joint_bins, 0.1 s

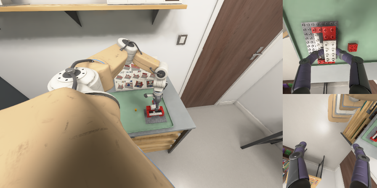R joints 149 27 -103 114 -83 54 84, 282 -200 456, 0 0 -100, 0 100 0, 126, tips 0 -74 146, 0 74 147. L joints 88 49 -114 95 -65 -4 19, 371 372 81, 0 1 -100, 45 89 1, 27, tips 0 22 146, 0 -21 147. Torso joints 602. Base. Head 58 46. Camera 59 69 653, 37 59 -72, 84 -54 0

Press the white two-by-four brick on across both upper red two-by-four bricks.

128 128 128 128 128 128 128 255 128 128 128 128 128 128 127 128 128 127 129 128 127 24 128 128 128 128 128 128 128 128 128 128 128 128
